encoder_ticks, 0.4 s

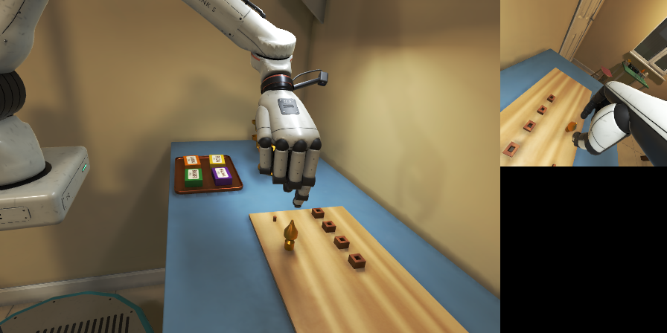R joints 10 29 95 -64 72 91, 635 -232 133, 3 -1 -100, -11 -99 1, 21, tips 21 37 177, 21 96 178, 9 61 105, -14 57 94, -30 55 85. Torso joints 505. Base. Camera 393 -678 392, 29 87 -39, 95 -30 5
2157,2375,3127,1322,2864,3086,21,21,37,177,21,96,178,9,61,105,-14,57,94,-30,55,85,505,0,0,2048

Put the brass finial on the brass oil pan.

2183,2411,3121,1318,2843,3093,21,21,37,177,21,96,178,9,62,106,-14,57,94,-30,55,84,505,0,0,2048
